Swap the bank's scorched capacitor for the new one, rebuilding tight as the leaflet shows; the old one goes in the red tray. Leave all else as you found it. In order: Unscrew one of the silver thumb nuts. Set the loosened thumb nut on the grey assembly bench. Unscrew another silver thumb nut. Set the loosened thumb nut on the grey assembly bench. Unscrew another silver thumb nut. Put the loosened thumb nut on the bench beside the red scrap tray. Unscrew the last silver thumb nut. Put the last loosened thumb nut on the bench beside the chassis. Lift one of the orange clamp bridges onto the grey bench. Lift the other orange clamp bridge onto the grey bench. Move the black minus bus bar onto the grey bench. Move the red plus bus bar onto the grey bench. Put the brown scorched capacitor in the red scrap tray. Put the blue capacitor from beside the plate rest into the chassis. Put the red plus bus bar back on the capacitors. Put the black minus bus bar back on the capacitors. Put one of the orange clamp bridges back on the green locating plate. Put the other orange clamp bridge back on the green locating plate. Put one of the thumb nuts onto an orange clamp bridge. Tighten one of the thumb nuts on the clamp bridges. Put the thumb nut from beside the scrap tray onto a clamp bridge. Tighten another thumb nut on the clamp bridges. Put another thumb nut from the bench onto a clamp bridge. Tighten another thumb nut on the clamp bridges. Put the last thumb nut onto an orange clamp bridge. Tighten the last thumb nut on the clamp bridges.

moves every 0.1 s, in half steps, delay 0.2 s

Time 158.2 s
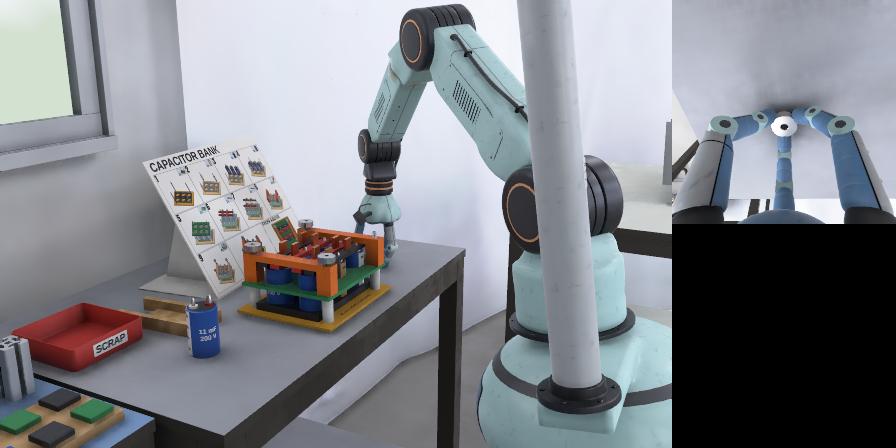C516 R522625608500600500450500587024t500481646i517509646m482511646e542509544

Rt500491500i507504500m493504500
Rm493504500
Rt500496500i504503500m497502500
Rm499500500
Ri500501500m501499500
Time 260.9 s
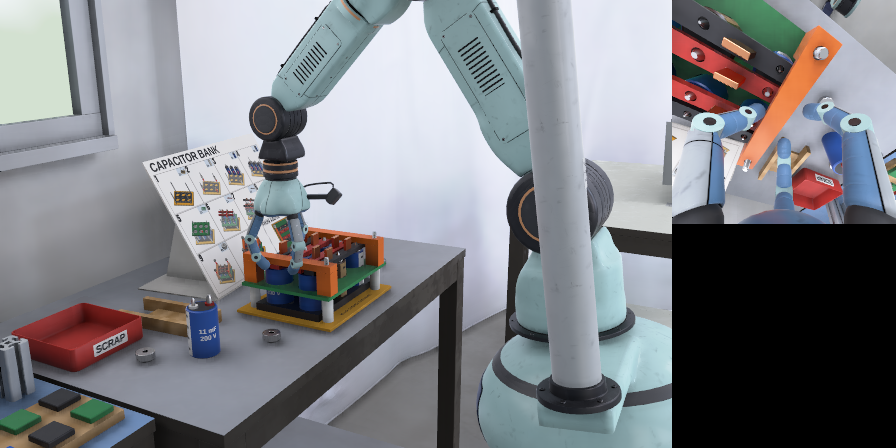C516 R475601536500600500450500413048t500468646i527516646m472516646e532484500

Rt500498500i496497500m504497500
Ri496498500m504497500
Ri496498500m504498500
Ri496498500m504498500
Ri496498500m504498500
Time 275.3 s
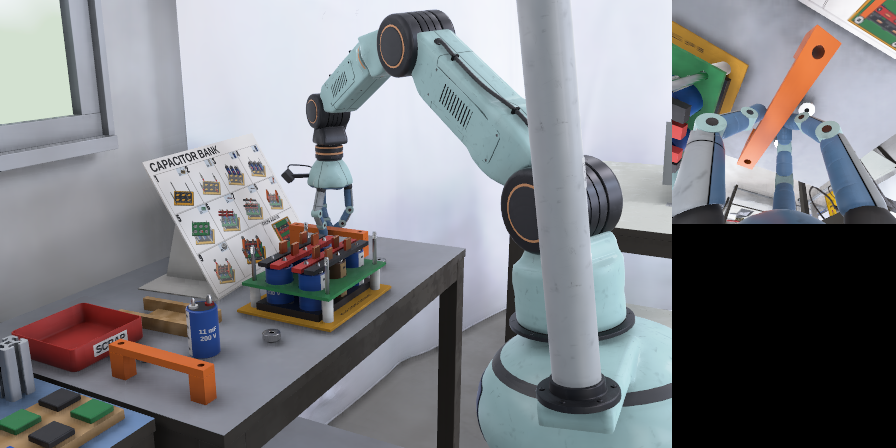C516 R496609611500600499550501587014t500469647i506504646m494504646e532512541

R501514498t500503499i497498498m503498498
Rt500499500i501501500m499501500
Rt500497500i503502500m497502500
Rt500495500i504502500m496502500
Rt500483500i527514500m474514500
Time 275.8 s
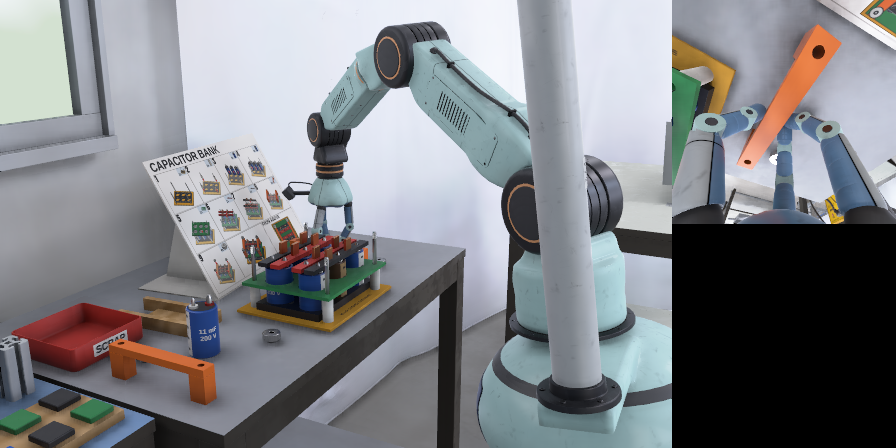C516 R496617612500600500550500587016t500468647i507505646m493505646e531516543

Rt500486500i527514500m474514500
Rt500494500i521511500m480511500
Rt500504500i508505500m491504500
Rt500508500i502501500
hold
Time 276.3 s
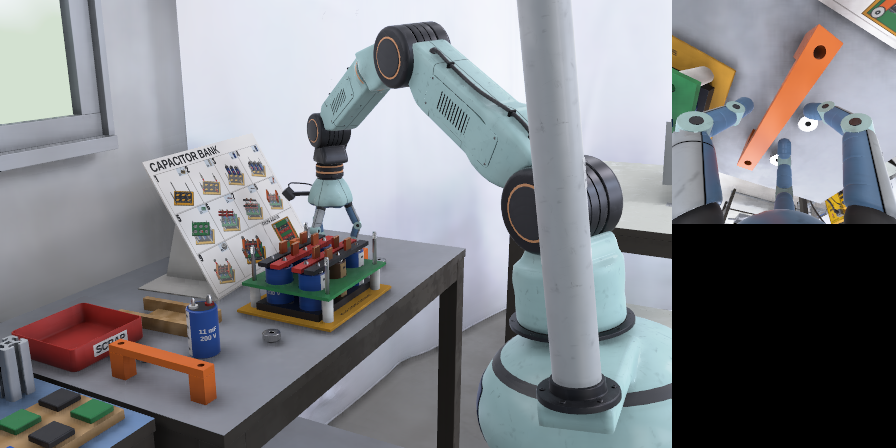C516 R496617612500600500550500587063t500453647i531518646m469518646e531516543

Rt500504500
hold
hold
hold
R499482502
R500460500t500506500i495497500m505498500
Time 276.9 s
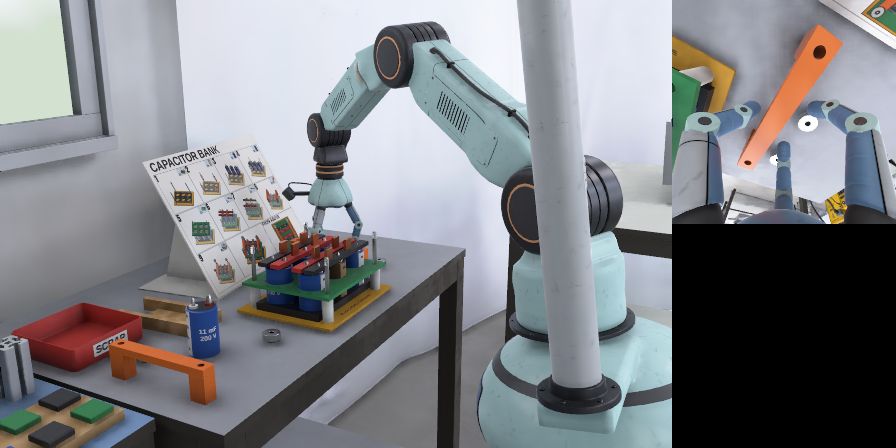C516 R496617612500600500550500587060t500462647i533519646m467519646e531516543

R501434492500490500500t500512500i490494500m510495500
R499414480500476500500t500512500i490494500m510495500
R496412456500454500500i490494500m510494500
R496422428500432500500t500505500i496498500m503498500
R496444403500420500500t500503500i496498500m503498500
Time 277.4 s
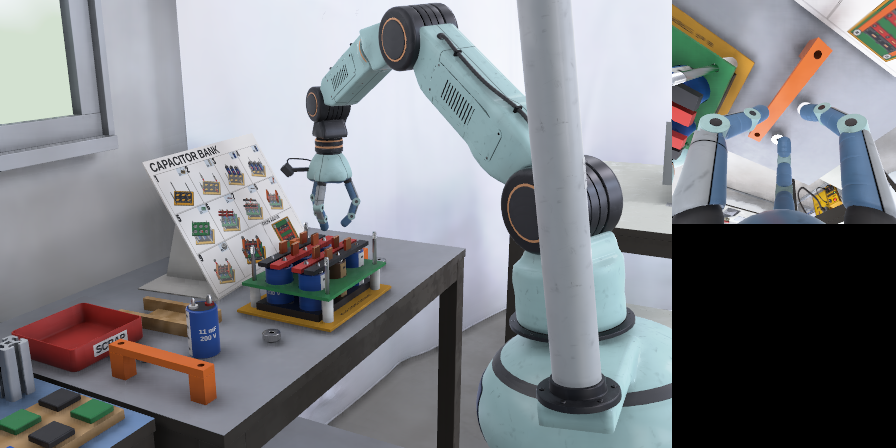C516 R496601609500600500538500593039t500473647i524514647m475515646e533509538

R497470384498416499500t500503499i497498499m502498499
R495486377498412499500t500506498i492495497m508495497
R495494377500412500500t500502499i498499499m502499499
R496498375501414498500t500505498i495497498m505497498
R497498378499416497500t500497501i503502502m498502502
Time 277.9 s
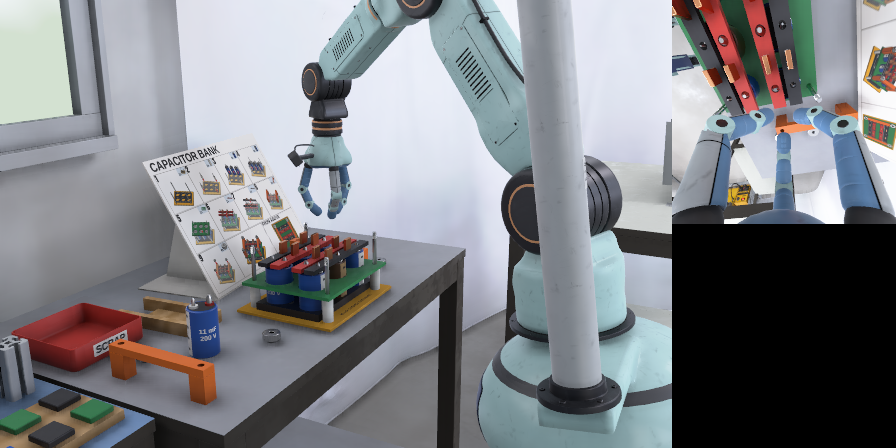C516 R495590580499600500462499592023t500480645i517509645m482510645e538489518

R496498386498432499500
R496498399498450499500m497502502
R497500425498472499500
R498500453498490499500
R499500478
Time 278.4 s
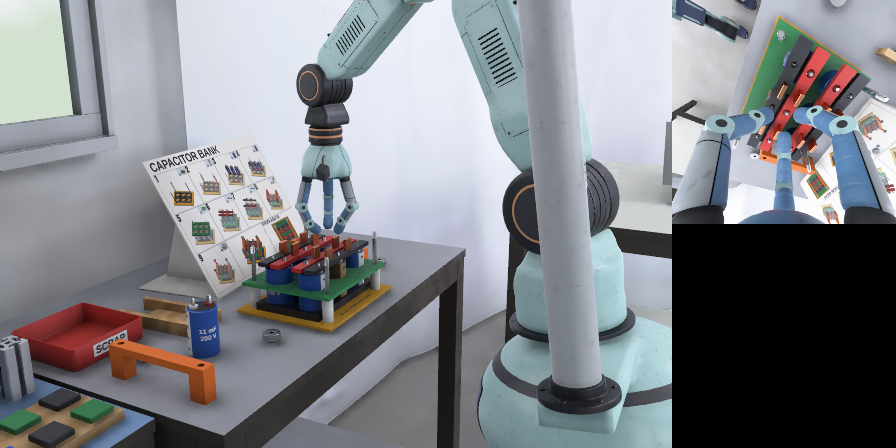C516 R495590549500600501415499552028t500478646i519511647m481511646e545478499

R498500493
R501502498498500499500
R500500500
R499502502
R499520502
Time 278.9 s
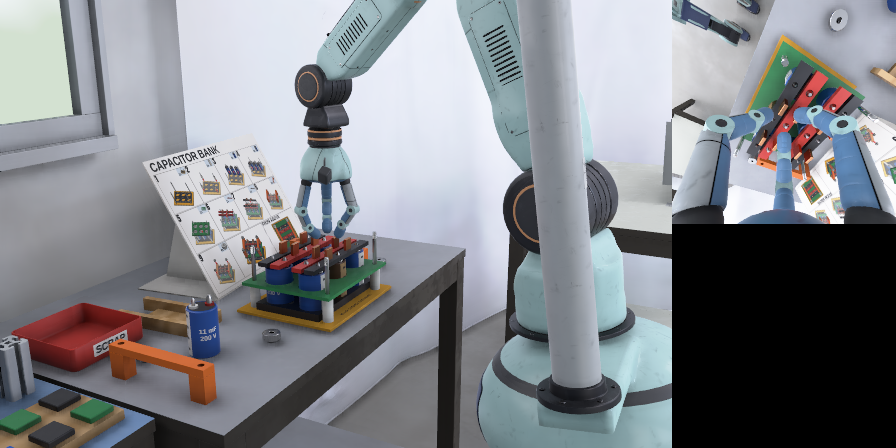C516 R495590545500600500413500550028t500477646i519511647m481511646e546477496

R497538503
R497544503
R500540500t500504500i496497500m504498500
R501524498
R500510500t500504500i495497500m504497500
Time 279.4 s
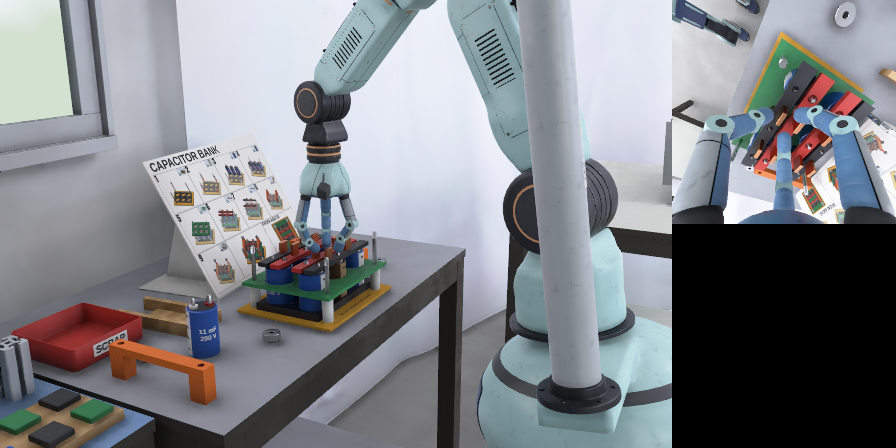C516 R494597545500600500413500550028t500477646i519511647m481511646e543479499

Rt500504500i495498500m504497500
Rt500504500i495498500m504497500
Rt500504500i495497500m504498500
Rt500504500i495497500m504498500
Rt500504500i495497500m504498500
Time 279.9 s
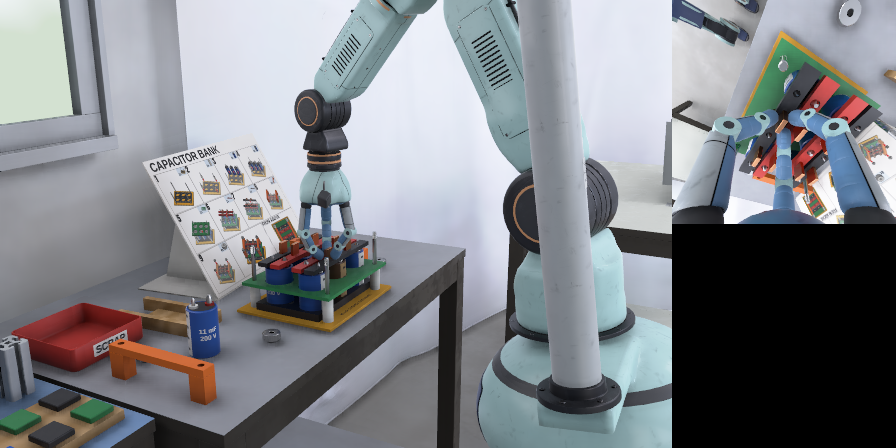C516 R494600545500600500413500550013t500484646i512507647m487507647e541480501

Rt500500501i495497499m504497500
Rt500499500i494496499m505497500
Rt500514493i483489488m516490489
Rt500528482i470482473m529483474
Rt500537472i463478457m537478457
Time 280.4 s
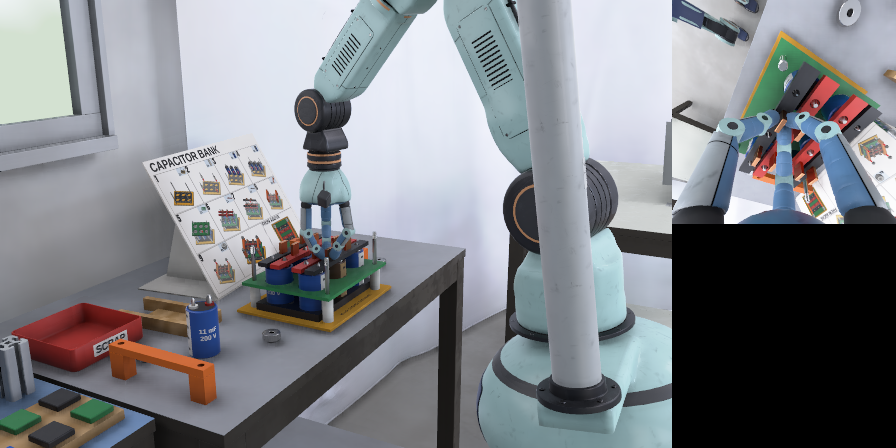C516 R494600545500600500413500550005t500485647i506505647m492505647e541480500

R500496500t500534474i464478457m536479460
R500482500t500534474i464477457
R502466501m536479460
R506450506t500533475
R512440519
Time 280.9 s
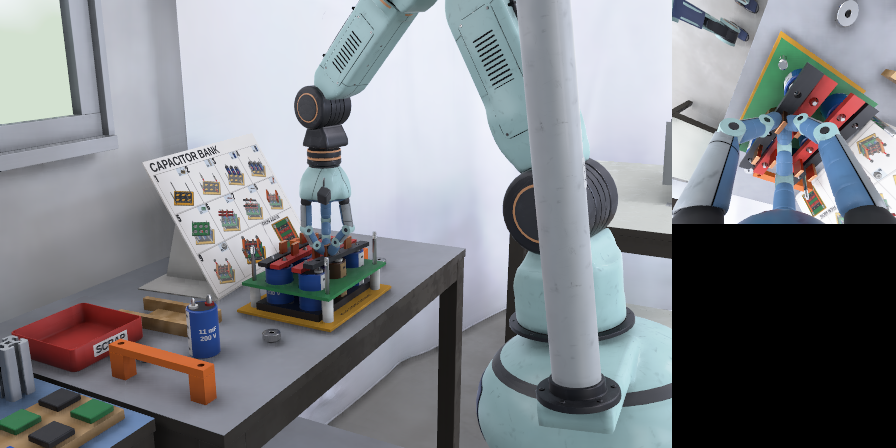C516 R494597545500600500413500550000t500489645i504504645m494504645e542479500

R529454544
R548476568
R560488587501500498500
R566492596503500497500
R571498600
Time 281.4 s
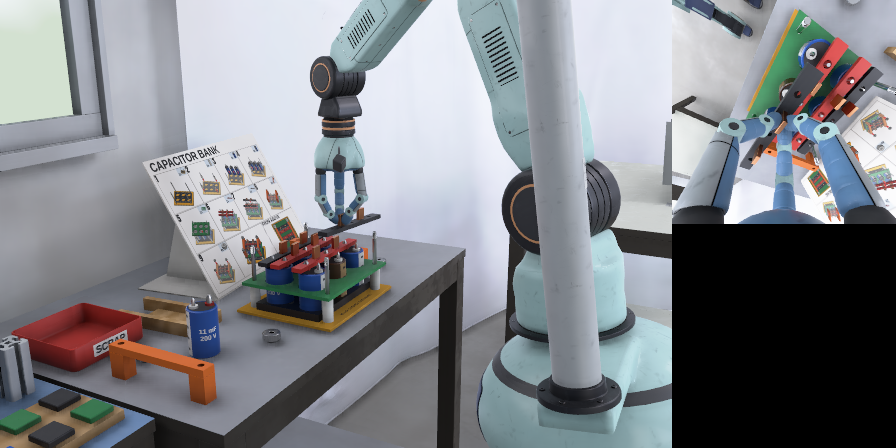C516 R502586557500600500413500550000t500489645i504504645m494504645e547477499

R571504600
R569520599505500498500
R566540594
R558564582505502498500
R546584567
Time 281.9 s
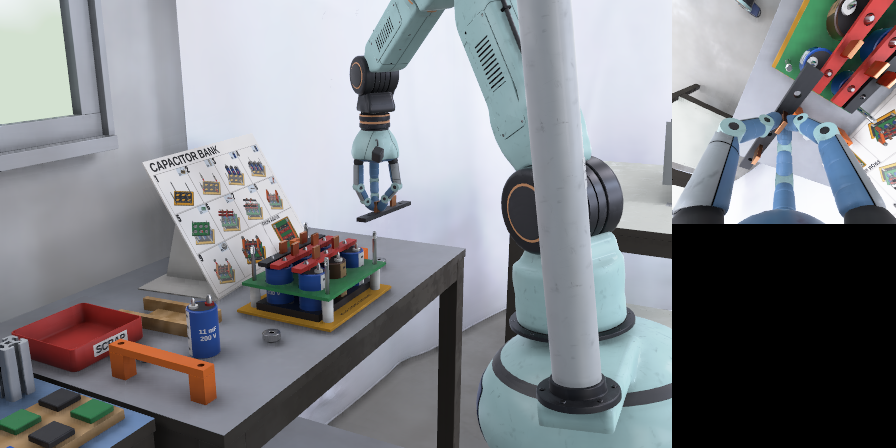C516 R520589584501600501413500550000t500489645i504504645m494504645e548482512

R533600546503500497500
R522608529
R510594514504500499500
R502572505
R501548498503500499500
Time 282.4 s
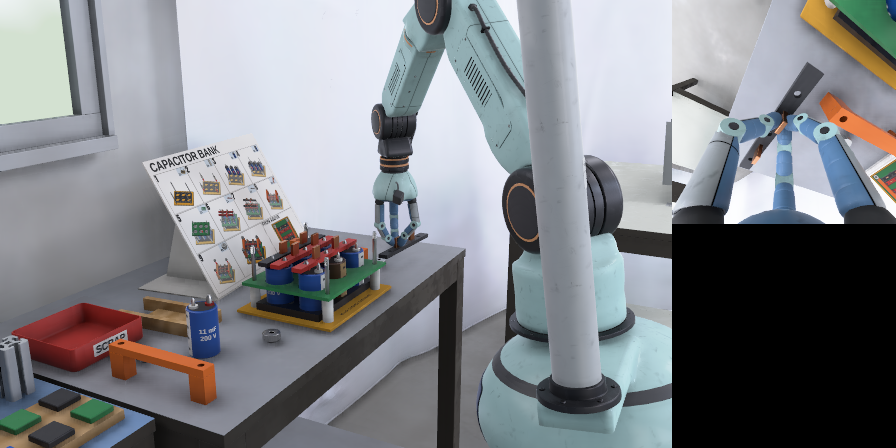C516 R530614599502600503414501550000t500489645i504504645m494504645e547494531

R499528497t500526482i470481470m530482472
R498514499t500510495i488493492m512493492
Rt500499500i501500500m499500500
Rt500497500i502501500m498502500
Rt500496500i504502500m496502500
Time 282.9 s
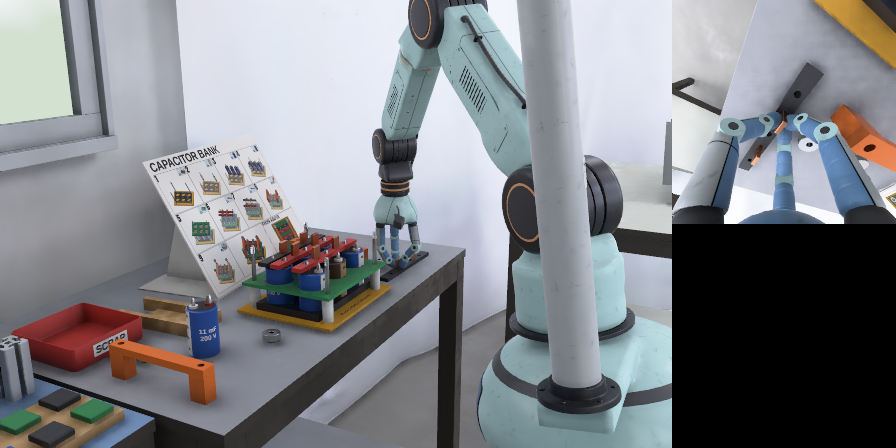C516 R530623599503600504414500551001t500488646i504505646m494504645e545500537

Rt500488500i513506500m490505500
Rt500488500i514506500m490505500
Rt500495501m492504501
Ri505502501
Rm498501501
